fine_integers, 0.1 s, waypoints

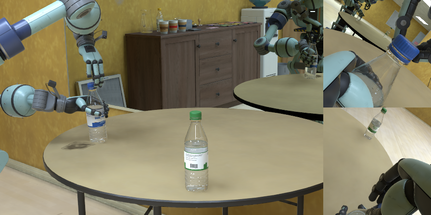R 510 -220 962, -1 -1 -100, -43 -90 1, 14, tips 18 32 125, 24 59 125, 6 62 126, -10 41 64. L 514 -240 862, 22 -92 -34, -97 -22 -5, 28, tips 16 -23 123, 21 -66 124, 5 -65 123, -12 -75 120. Camera -678 -1660 1294, 71 67 -22, 68 -73 -3
51024,-22023,96155,30506,-6921,-53,1358,1762,3176,12450,2380,5884,12508,644,6184,12593,-1015,4058,6361,51385,-23975,86150,16312,-13612,12021,2772,1569,-2254,12306,2050,-6592,12375,476,-6461,12301,-1210,-7457,11994

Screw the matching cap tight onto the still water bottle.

50857,-21952,95935,30512,-6926,-147,1115,1497,3351,12400,2407,5917,12510,590,5923,12491,-1013,4047,6457,51639,-24064,85896,16485,-13579,11758,1377,2024,-4499,11812,2023,-5767,12196,475,-6431,12292,-1205,-7184,11943
